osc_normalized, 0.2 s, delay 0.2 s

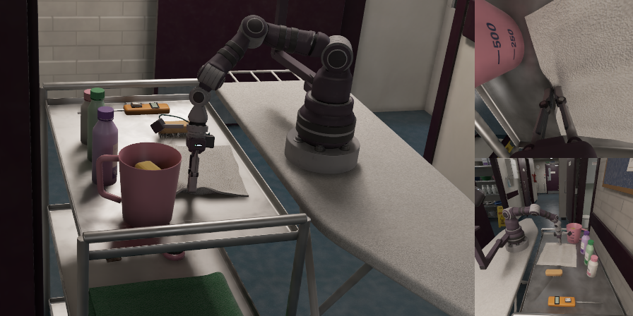R 324 60 869, 9 25 -96, -9 -96 -26, 4. Camera 759 1489 1677, -31 -84 -44, -95 30 9

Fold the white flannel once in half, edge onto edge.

[0.000, 0.000, 0.000, 0.000, 0.000, 0.000, 0.91]
